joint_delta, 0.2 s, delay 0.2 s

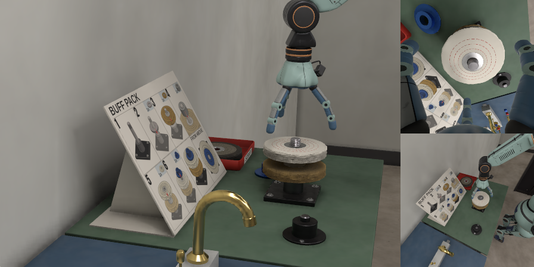R joints -28 11 111 -4 51 -103, 376 196 177, 1 1 -100, -68 73 0, 142, tips 0 -89 142, 77 44 143, -77 44 143. Torso joints 284. Base. Camera -141 1644 580, 45 -85 -27, -88 -47 1

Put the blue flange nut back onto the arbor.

R526507488504504444498t500514505i491495504m510494504 B500500500
